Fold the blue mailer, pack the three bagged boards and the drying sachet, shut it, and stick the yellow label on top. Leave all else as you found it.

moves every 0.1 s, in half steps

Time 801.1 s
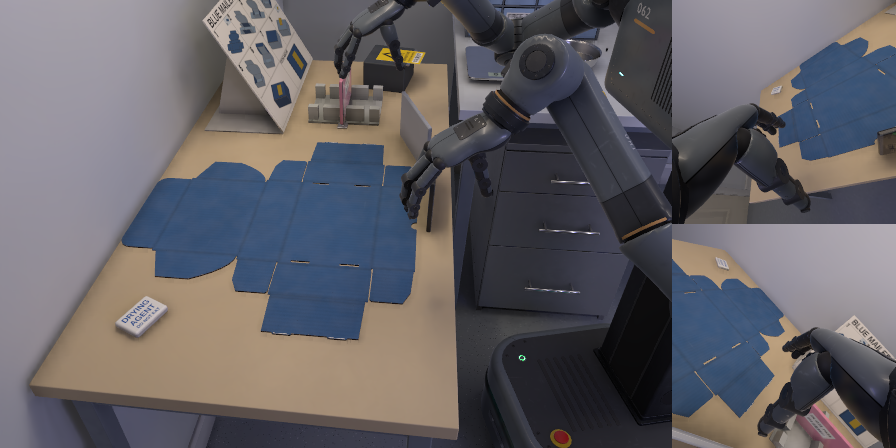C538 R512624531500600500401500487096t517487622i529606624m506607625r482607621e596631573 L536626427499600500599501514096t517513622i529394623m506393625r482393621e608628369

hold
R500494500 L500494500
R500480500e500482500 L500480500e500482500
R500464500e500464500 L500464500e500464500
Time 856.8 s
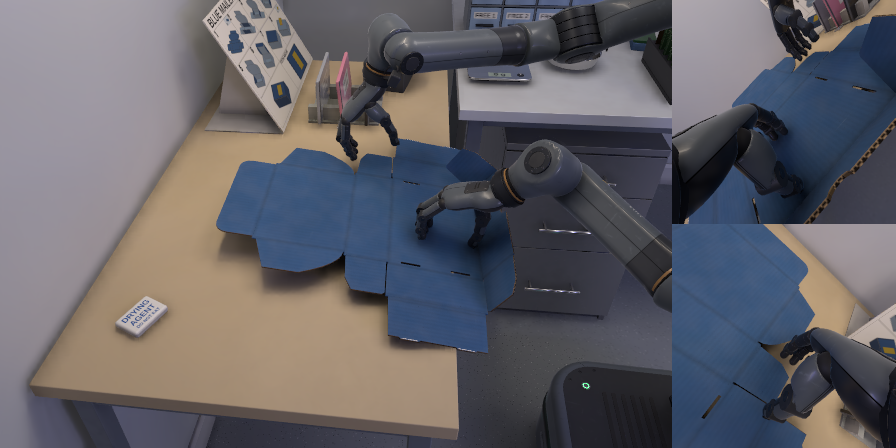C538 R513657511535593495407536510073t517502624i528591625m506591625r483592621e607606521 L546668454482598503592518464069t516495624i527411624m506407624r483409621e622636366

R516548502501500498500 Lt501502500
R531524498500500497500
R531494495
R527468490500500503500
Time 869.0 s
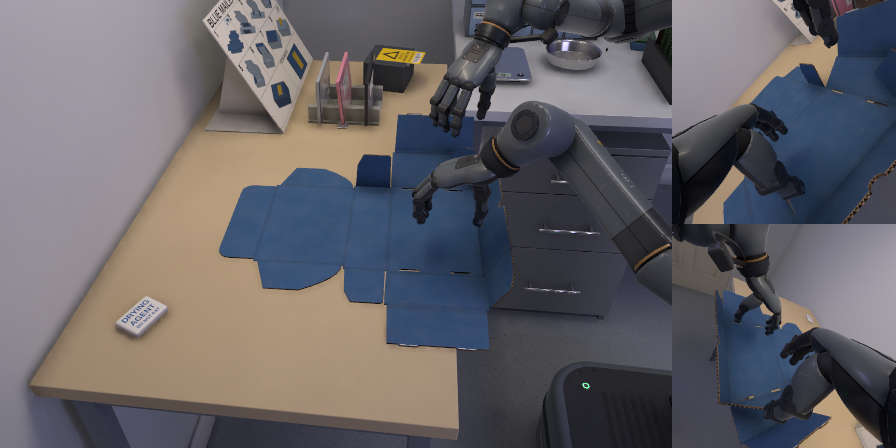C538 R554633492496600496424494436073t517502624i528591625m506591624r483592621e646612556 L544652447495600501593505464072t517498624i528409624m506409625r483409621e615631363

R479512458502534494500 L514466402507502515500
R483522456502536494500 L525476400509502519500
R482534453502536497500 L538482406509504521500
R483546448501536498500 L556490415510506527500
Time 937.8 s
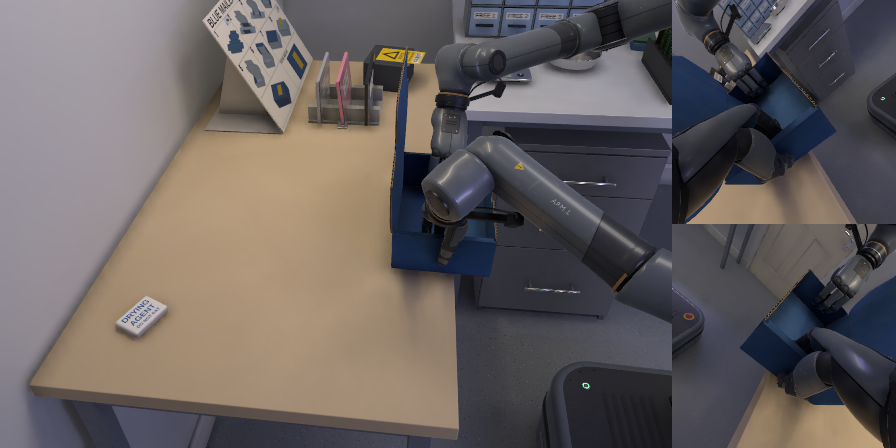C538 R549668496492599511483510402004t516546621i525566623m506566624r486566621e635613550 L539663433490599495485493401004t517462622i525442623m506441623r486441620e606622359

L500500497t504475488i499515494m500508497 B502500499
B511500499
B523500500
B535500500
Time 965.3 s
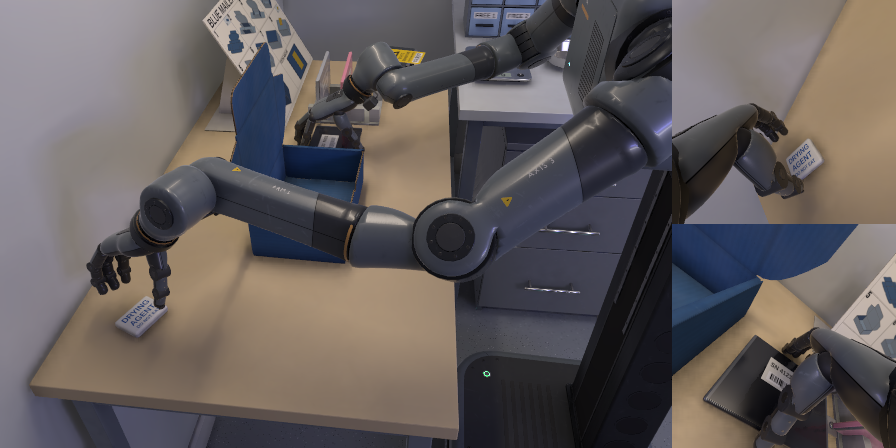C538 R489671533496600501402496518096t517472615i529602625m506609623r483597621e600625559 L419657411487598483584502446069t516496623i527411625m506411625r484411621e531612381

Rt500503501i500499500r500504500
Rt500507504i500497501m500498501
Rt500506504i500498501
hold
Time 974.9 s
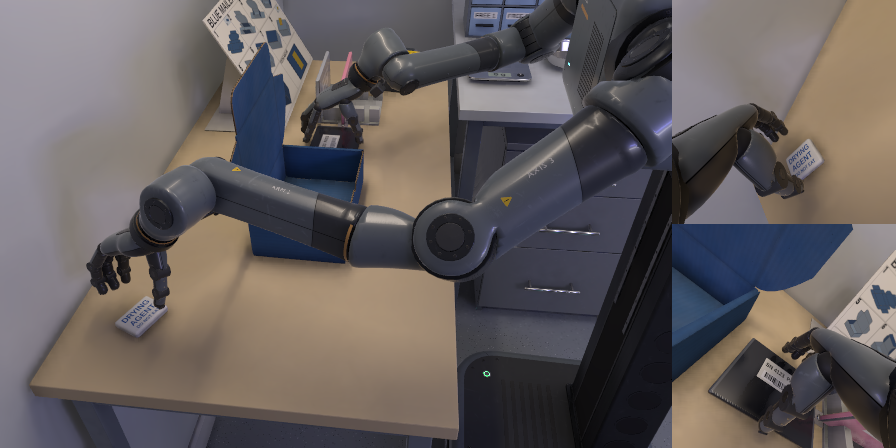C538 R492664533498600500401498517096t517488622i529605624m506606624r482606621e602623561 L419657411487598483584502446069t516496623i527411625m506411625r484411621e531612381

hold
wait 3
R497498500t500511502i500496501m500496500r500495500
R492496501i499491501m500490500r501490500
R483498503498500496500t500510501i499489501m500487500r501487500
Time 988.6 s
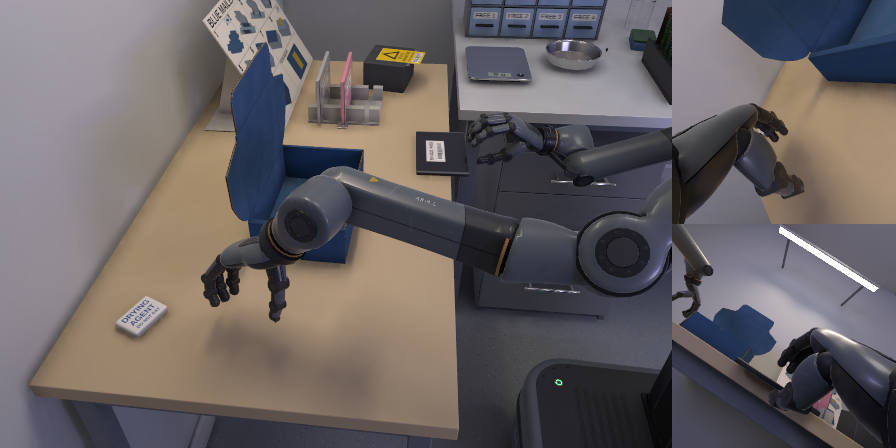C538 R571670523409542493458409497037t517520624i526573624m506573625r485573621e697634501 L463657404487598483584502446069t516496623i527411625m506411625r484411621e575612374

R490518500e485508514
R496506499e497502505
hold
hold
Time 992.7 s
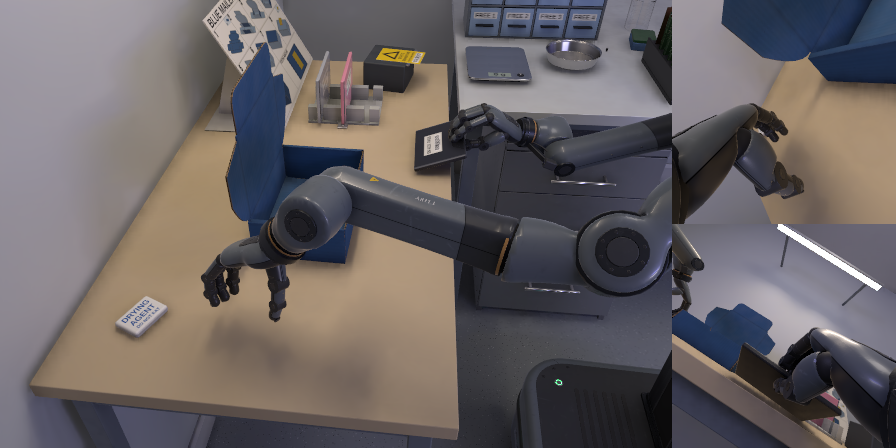C538 R559664524409541492459409497004t517537623i524558625m506557624r487555621e691636509 L463657404487598483584502446069t516496623i527411625m506411625r484411621e575612374

hold
hold
R498492499501500498500
R496480499503498495500
R491464496504498491500
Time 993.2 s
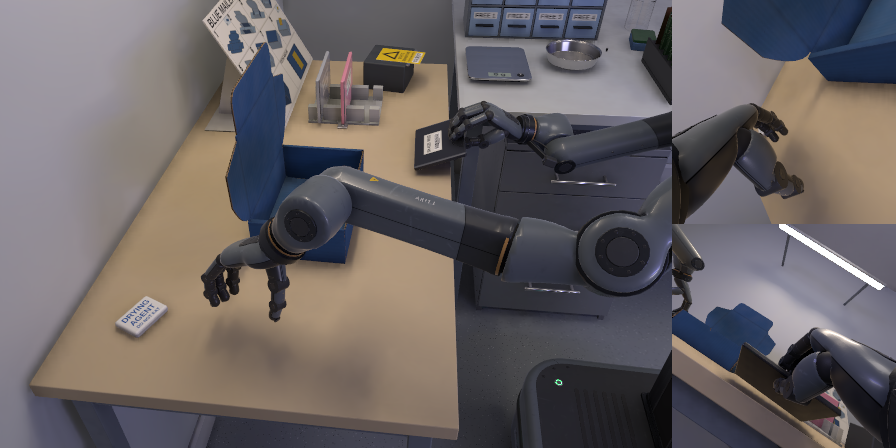C538 R559662523410543492457410496004t517537623i524558625m506557624r487554621e692636510 L463657404487598483584502446069t516496623i527411625m506411625r484411621e575612374

R485448494503498485500
R474434489502498480500
R466424483500498476500
R462422480497500476500
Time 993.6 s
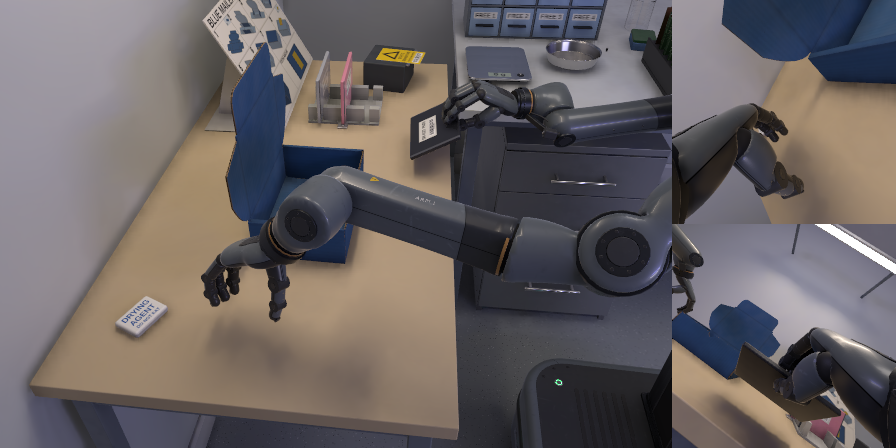C538 R553649521418556492444417494004t517537623i524558625m506556624r487554621e693634518 L463657404487598483584502446069t516496623i527411625m506411625r484411621e575612374

R462426478497500476500
R454442467498502479500
R445458456498504482500
R438468449497504483500
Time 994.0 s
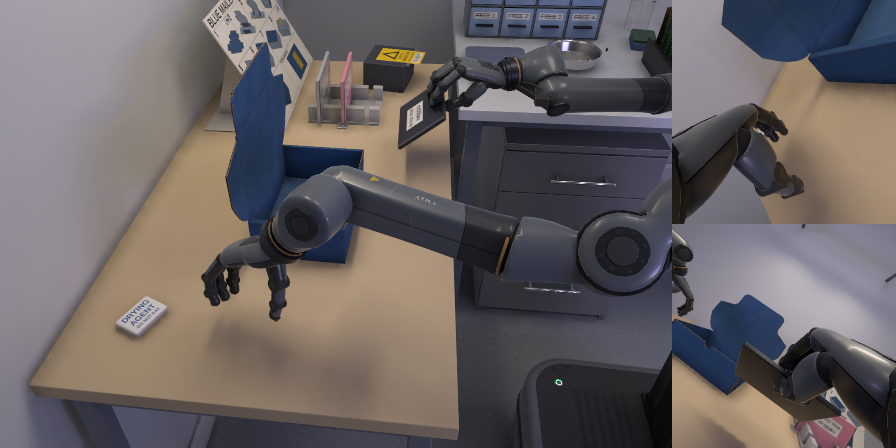C538 R543637514428569492431427496004t517537623i524558625m506556624r487554621e682636527 L463657404487598483584502446069t516496623i527411625m506411625r484411621e575612374

R436476445497504483500t501515495
R436480445497504483500
R436478445499504484500
R436476445499502484500
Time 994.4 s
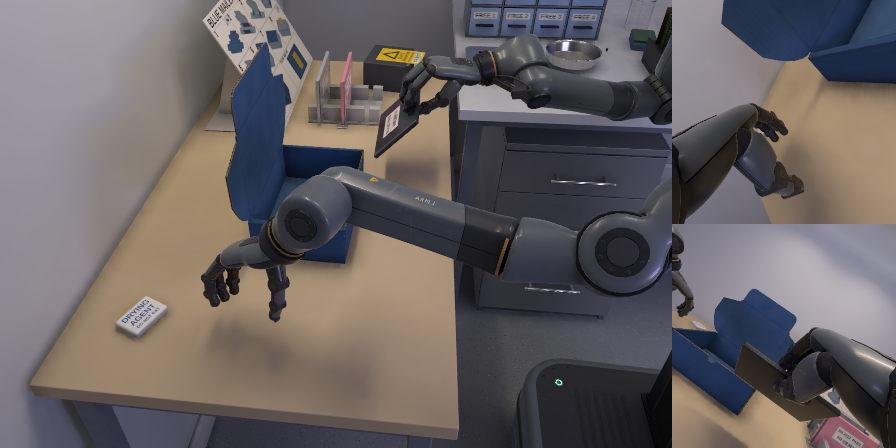C538 R530632502437577493423437500004t517536623i524558624m506556624r487554621e660642525 L463657404487598483584502446069t516496623i527411625m506411625r484411621e575612374

R436478445497502483500
R436484445499504484500
R435488443498502486500
R434494445498500489500
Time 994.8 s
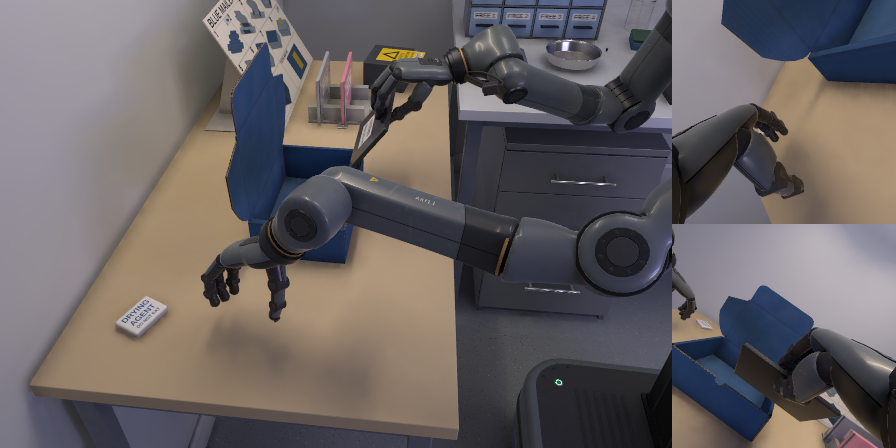C538 R515629490446584493416446502004t517536623i524558624m506556624r487554621e637642519 L463657404487598483584502446069t516496623i527411625m506411625r484411621e575612374

R432498447498500489500e412476489
R431502448498500489500e412466499
R432504451498500489500e419464489
R435510453499500492500e429464493
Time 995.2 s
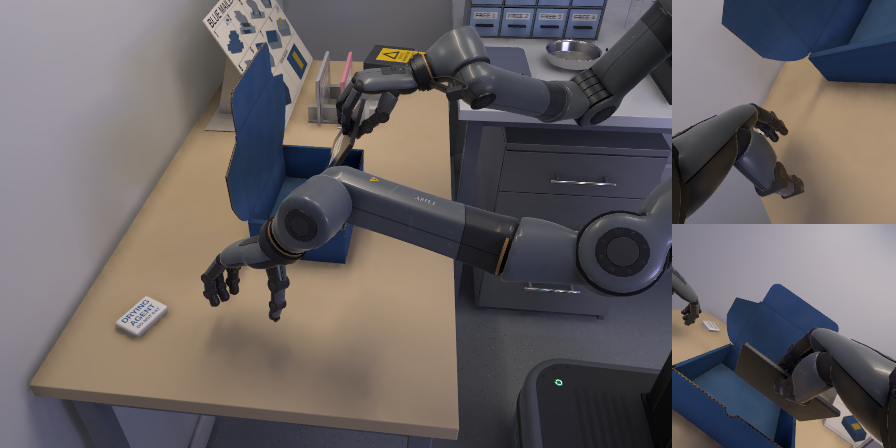C538 R501630478454589492411454503004t517536623i524558624m506556624r487554621e619635516 L463657404487598483584502446069t516496623i527411625m506411625r484411621e575611374

R440520460e445468495
R449536475500500503500e467478498
R456550486500500507500e482486504
R464558496501500513500e494496501
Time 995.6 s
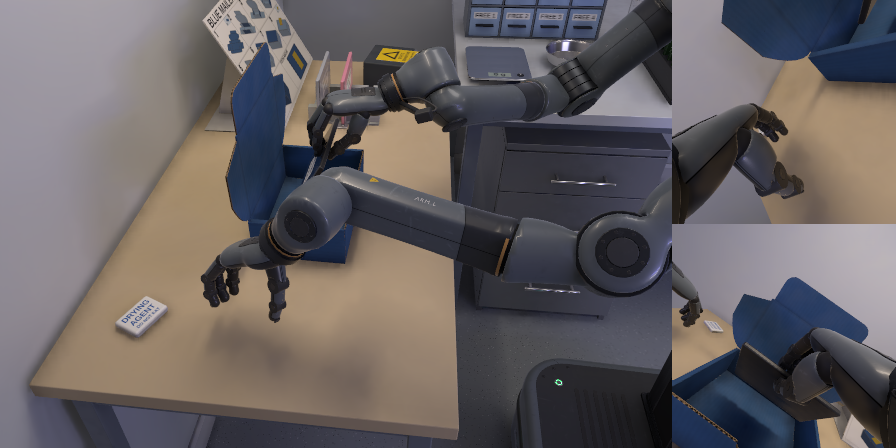C538 R490635472455589492411455503004t517536623i524558624m506556624r487554621e609630515 L463657404487598483584502446069t516496623i527411625m506411625r484411621e575612374

R468558499500500517500e501502498
R478554499502500521500e508506499
R486548502504500525500e513510499
R492544501503498524500e511508498
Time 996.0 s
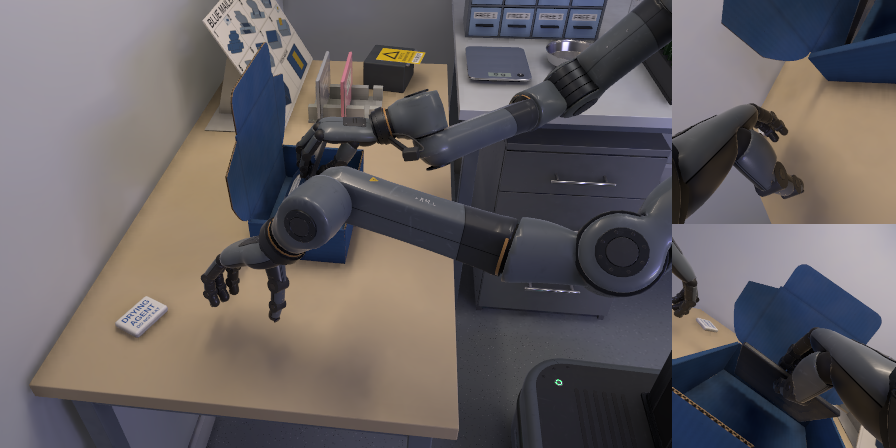C538 R483648472442581495419442502004t517536623i524558624m506556624r487554621e610631515 L463657404487598483584502446069t516496623i527411625m506411625r484411621e575612374

R492538501502498518500e505504496
R492530501502500511500e498500496
R492522501501500508500e494496498
R493516500t500515495m500494497r500497499e492494504
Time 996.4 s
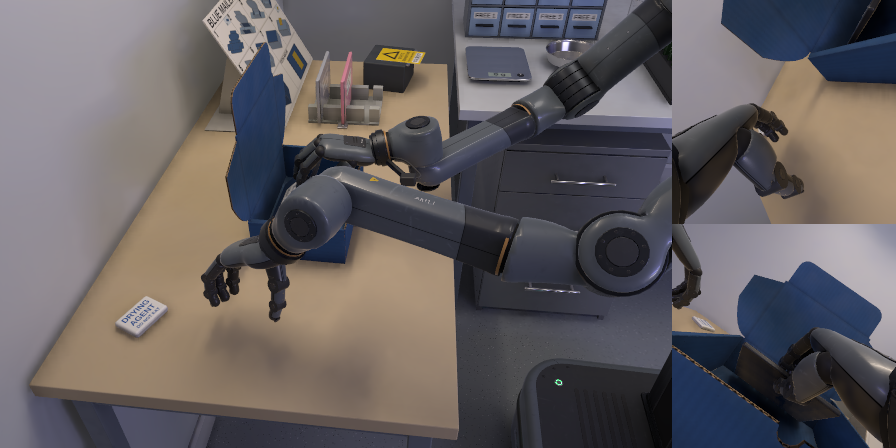C538 R481654472434575496425434501004t517536623i524558624m506556624r487554621e610631514 L463657404487598483584502446069t516496623i527411625m506411625r484411621e575612374

R496510502e493494507
R498504503
hold
hold
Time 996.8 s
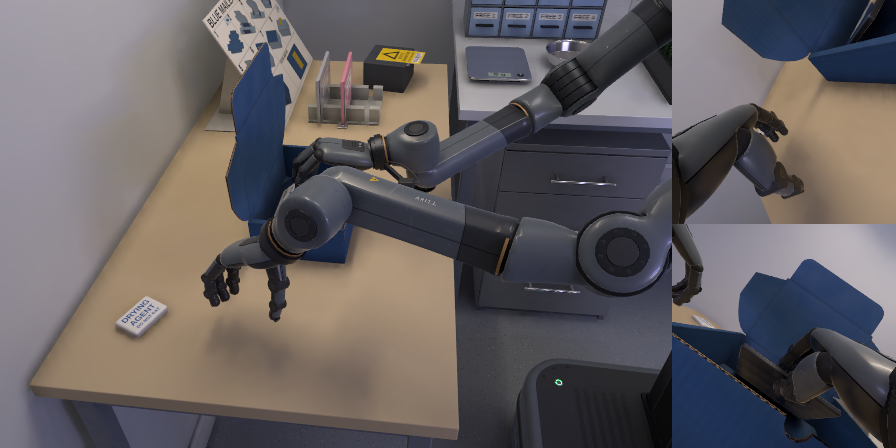C538 R480656472433574495426433501004t517536623i524557624m506556624r487554621e609630515 L463657404487598483584502446069t516496623i527411625m506411625r484411621e575612374

R500504500t500512496i499492497m500496498
R502506501501504498500t500504499i500497499m500498499r500499500
R500510503502506494500t500499500i500501500m500501500r500501500
R500512503503508492500t500499500r500502500e491494499
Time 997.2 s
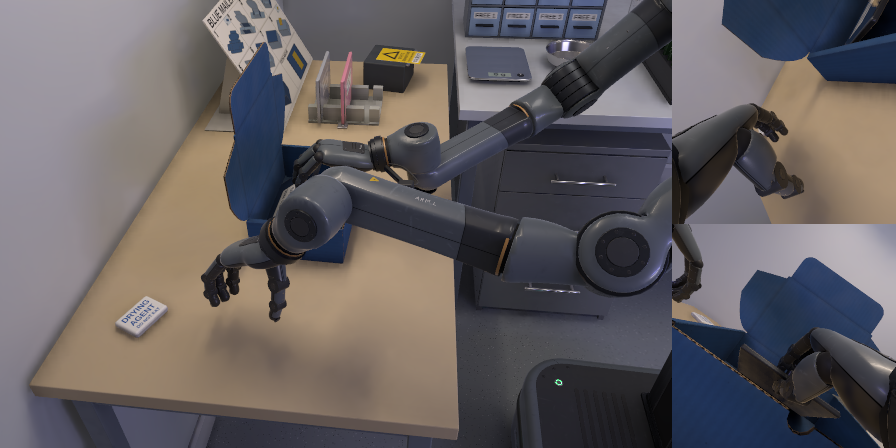C538 R480657472435576497424435502006t517534623i524558624m506556624r487554621e609630514 L463657404487598483584502446069t516496623i527411625m506411625r484411621e575612374

R500512503503508492500t500499500i500502500m500502500r500502500e489490502
R502514504503508492500t500499500i500503500m500503500r500503500e490492500
R502514501503508490500t500495499i501506500m500508500r499507500
R502512501502506484500t500488499i501511500m500513500r499511500
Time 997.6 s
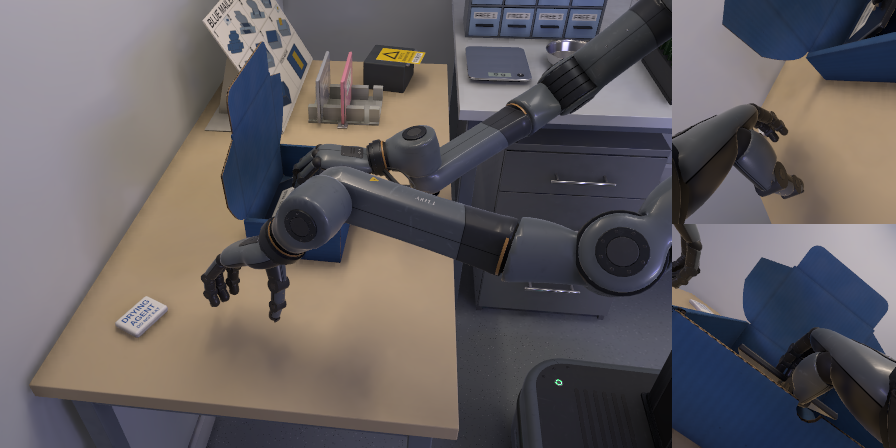C538 R481660473439580503421439506013t517531623i525561624m506561624r486558621e607628514 L463657404487598483584502446069t516496623i527411625m506411625r484411621e575611374

R503514500501502478500t500481499i501515500m500514500r499515500
R504514498499502474500t500481500i501513501m500513501
R506514495498500472500t500486499i501508500r499511500e479482502
R508512496498500469500t500492500m500504500r499507500e473474513
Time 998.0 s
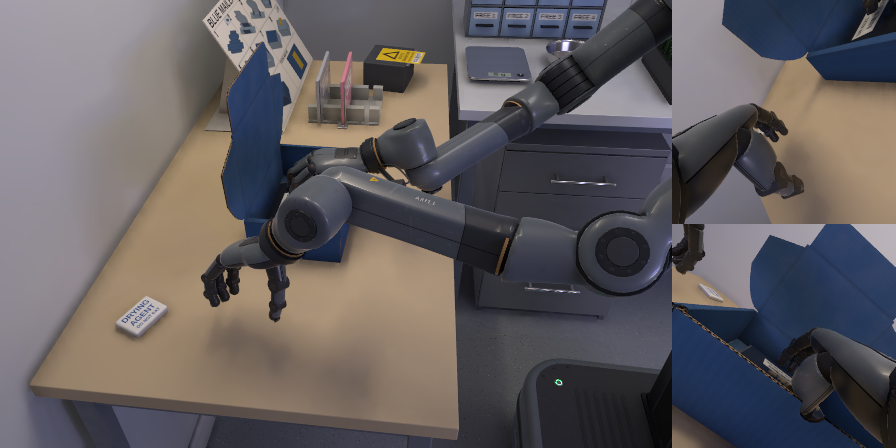C538 R482663473453588503412453507047t517512623i526576625m506576625r485572621e604626513 L463657404487598483584502446069t516496623i527411625m506411625r484411621e575611374

R510508500498500469500e476476510
R511496498498498472500t500501501e479480505
R508466499500498480500t500504500e485484504
R507436505499498487500t500505500e489486509
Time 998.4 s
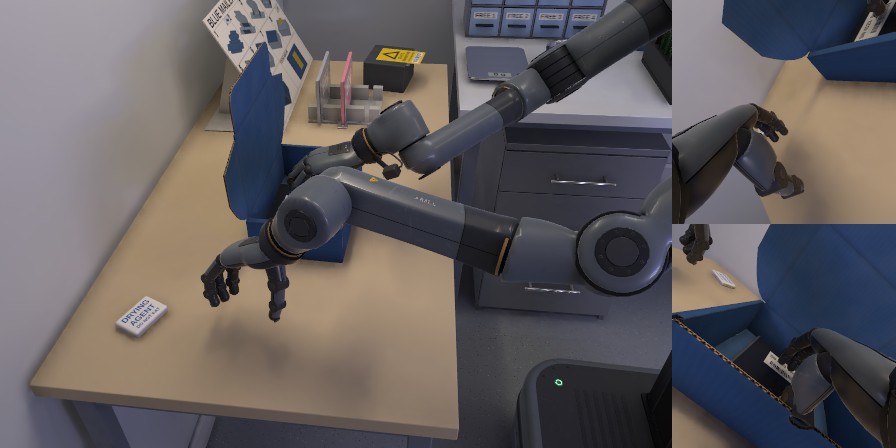C538 R484662473473596502404473507053t517509623i526578624m506578624r485578621e600622514 L463657404487598483584502446069t516496623i527411625m506411625r484411621e575612374

R510418517499496492500t500506500
R519412528500494493500
R532424545500494493500
R542442562500496493500
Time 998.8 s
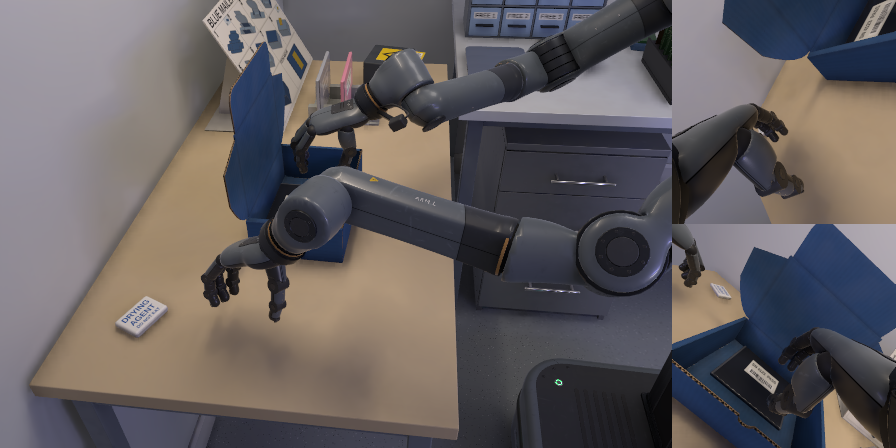C538 R489645478479598500402479503047t517514623i526578624m506578624r485578621e600620522 L463657404487598483584502446069t516496623i527411625m506411625r484411621e575611374

R550462578500500493500
R555476588500502493500
R557486592500502490500
R557486592500502490500
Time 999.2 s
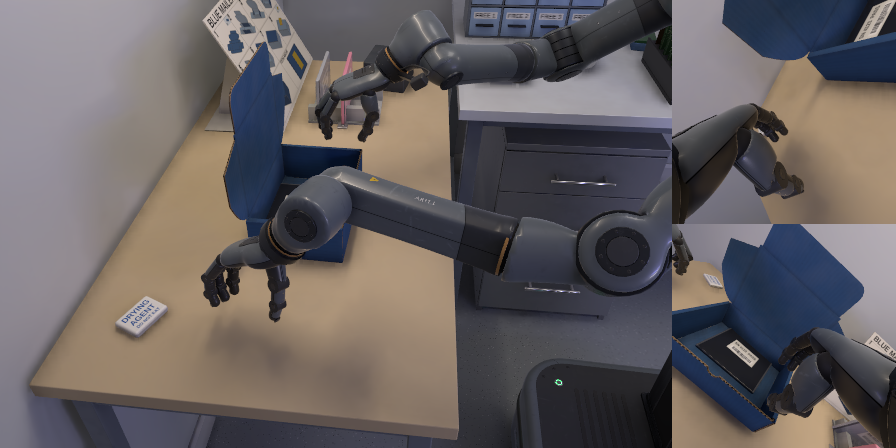C538 R500639496484599500401484503047t517515623i526578624m506578624r485578621e609621535 L463657404487598483584502446069t516496623i527411625m506411625r484411621e575611374

R557486592500502493500e553494563
R558486594500502493500
R556490594500502493500
R552494596500500493500
